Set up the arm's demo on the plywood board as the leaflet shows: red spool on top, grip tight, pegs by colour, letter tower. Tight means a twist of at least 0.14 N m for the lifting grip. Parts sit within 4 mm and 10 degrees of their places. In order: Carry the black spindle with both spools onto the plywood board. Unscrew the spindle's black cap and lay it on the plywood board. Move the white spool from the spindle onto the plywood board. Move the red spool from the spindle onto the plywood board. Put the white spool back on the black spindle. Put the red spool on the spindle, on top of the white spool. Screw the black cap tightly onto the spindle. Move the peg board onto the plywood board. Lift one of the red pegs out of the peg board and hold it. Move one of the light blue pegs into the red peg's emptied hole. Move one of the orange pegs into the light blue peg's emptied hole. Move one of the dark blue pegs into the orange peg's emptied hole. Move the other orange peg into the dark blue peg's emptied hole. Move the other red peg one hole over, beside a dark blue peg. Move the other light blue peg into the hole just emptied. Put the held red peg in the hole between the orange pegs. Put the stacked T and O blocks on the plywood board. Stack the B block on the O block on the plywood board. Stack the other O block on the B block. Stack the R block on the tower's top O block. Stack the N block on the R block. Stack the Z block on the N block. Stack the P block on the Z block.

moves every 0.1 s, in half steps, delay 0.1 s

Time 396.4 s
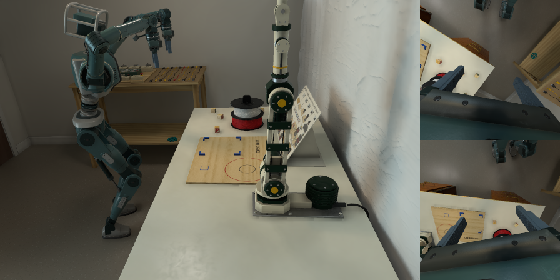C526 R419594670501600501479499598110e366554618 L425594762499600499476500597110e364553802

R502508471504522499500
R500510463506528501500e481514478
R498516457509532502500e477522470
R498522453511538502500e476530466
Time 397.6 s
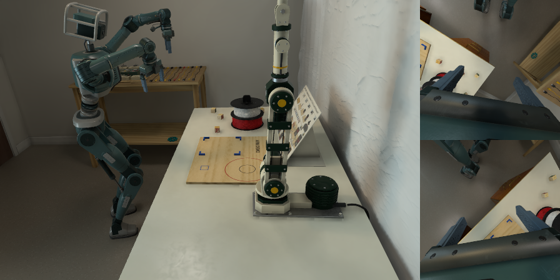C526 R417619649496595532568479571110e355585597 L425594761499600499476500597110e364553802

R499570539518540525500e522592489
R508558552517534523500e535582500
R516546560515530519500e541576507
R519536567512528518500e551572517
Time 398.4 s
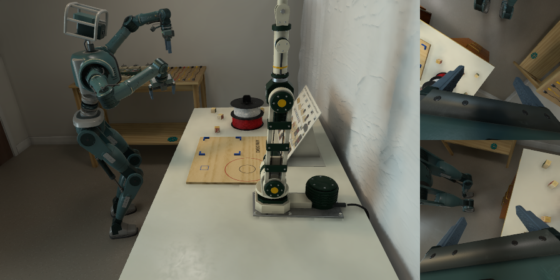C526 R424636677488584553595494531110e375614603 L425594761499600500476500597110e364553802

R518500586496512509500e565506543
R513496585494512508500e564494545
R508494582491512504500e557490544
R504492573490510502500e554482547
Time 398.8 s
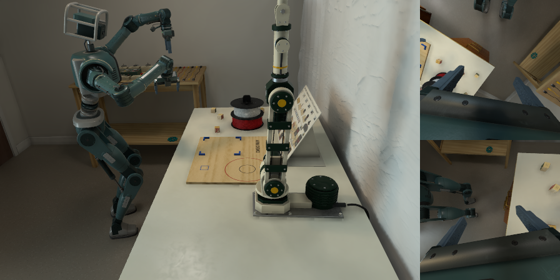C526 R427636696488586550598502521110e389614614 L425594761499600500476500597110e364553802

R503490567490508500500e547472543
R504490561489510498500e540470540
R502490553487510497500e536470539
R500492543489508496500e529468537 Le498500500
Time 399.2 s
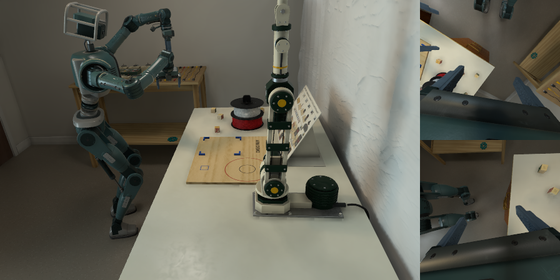C526 R427634710492591541599503514110e399607623 L425594761499600500476500597110e364552802

R500494537489508496500e524470532 Le498500498
R501494531491508496500e519470529
R501494522493506495500e513474522
R500496516495504495500e510484518
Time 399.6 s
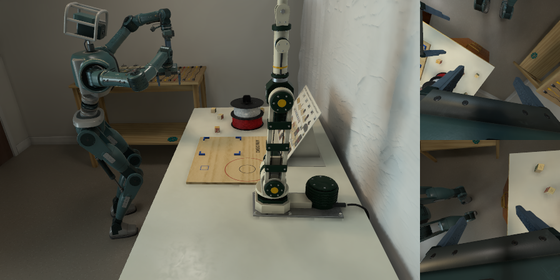C526 R427633716496593536600501509110e403601629 L425594761499600500476500597110e364552802

R501498512495504497500e507488513
R499498506
hold
hold
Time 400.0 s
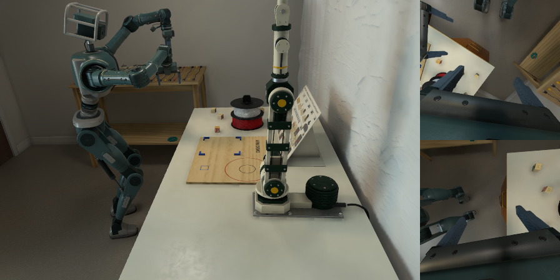C526 R427632718498594534600500507110e404599631 L425594761499600500476500597110e364553802

hold
hold
R502514500500500500470 L499508513500486500460
R502526500 L496516530500472500460
R500520502 L495524548500454500460
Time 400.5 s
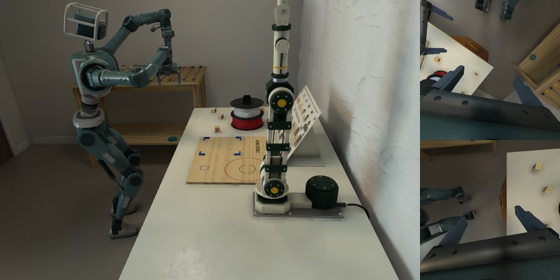C526 R427636718498594534600500507092e404600631 L425597766499600500461500592096e363553805

L494530563500440500460
L494534571500432500465
L492536574500428500500e469498546
L492536574500428498500e469496542
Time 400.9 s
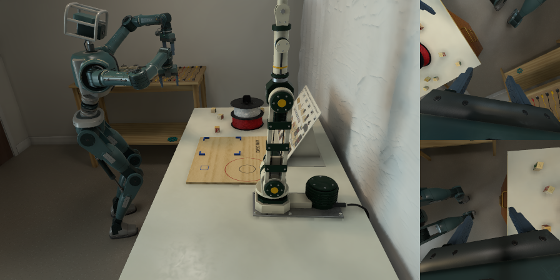C526 R427636718498594534600500507080e404601631 L423604780499600500424500565064e357553815

L492536574500428498500
L492536574500428500500e478518548
L492536574500428500500e483530553
L492538574500430500500e483532551
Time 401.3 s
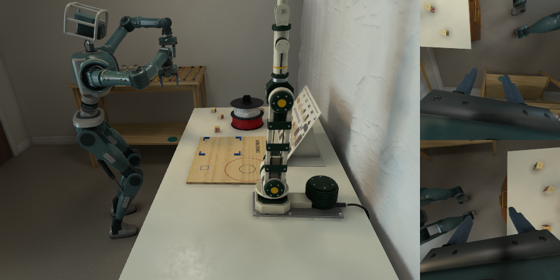C526 R427636718498594534600500507080e404601631 L421613798500600500400500509056e352556825

L493538576500428500500e482536549
L492536574500428500500e481532543
L492538574500428500500e481534541
L492538574500426500500e481540543
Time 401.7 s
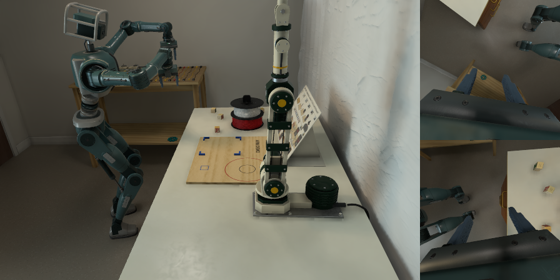C526 R427636718498594534600500507080e404601631 L420620812500600500408500462056e348564836

L492538574500426500500e482538539
L493538576500428500500e480530531
L493536576500428500500e482534529
L492536574500428500500e483534526
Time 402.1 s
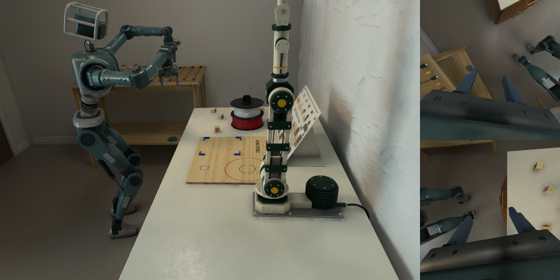C526 R427636718498594534600500507080e404601631 L418630831500600500448500414056e344572843

L492536574500430500500e485532524
L492536574500428500500e486532522
L492538572500428500500
L495534567500436500500
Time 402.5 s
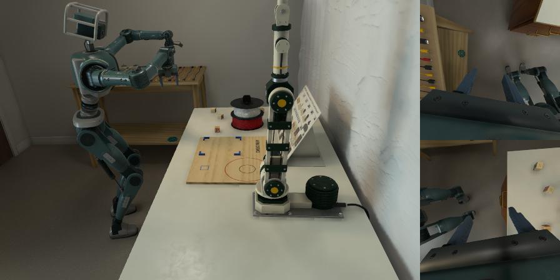C526 R427636718498594534600500507080e404600631 L416637845500600500494500400056e341578848

L495530561500442500500e492528512
L495522542502458500500e494522510
L496514526502474500500e495512505
L499504513500488500500
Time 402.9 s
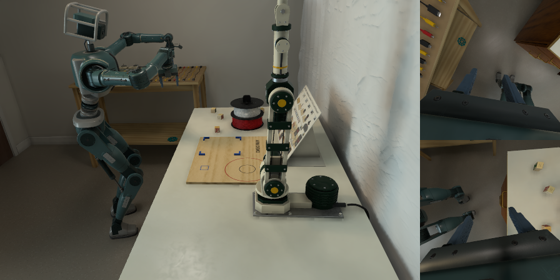C526 R427636718498594534600500507080e404601631 L415642855500600500527500404056e340583850

hold
hold
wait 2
B501498499
B503495498
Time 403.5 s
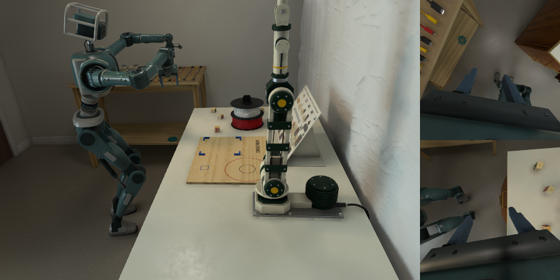C526 R427636718498594534600500507080e404601631 L415642856500600500529500404056e340583849

B505491497
B506489496
B507487495
B508485493
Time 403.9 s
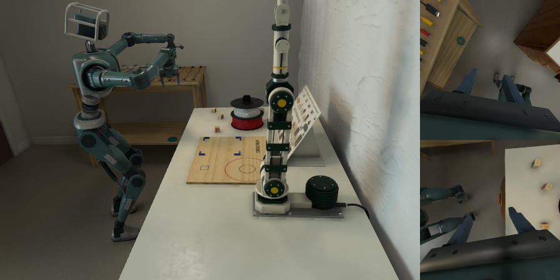C526 R431636712498594534600500506080e407601626 L420642850500600500527500404056e345583845

B509482492
B511479492
B512477491
B513475490
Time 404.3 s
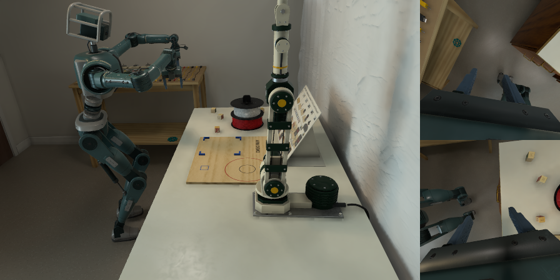C526 R436636703499594534600500503080e411601616 L429642841500600500525500403056e355583837

B514473489
B515472489
B516469488
B517467487
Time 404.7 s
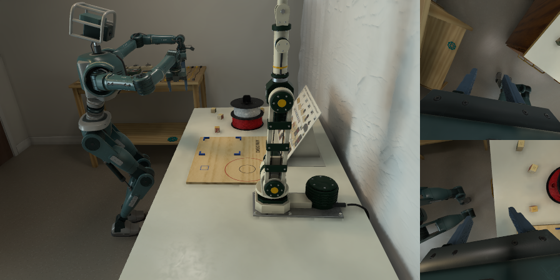C526 R445636689500594534600500500080e416601601 L442642827500600500522500402056e369583824

B517467486
B518466486
B519464486
B519462485
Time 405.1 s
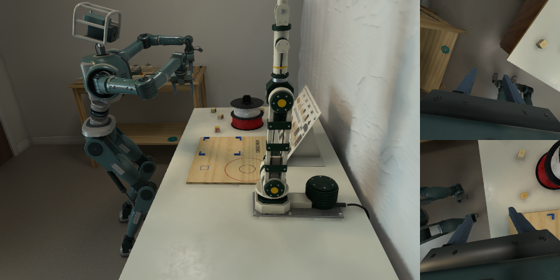C526 R454636670502594534600500496080e422601584 L457642808500600500518500402056e384583809

B519461484
R500500498 B520462485
B520462485
B520461484
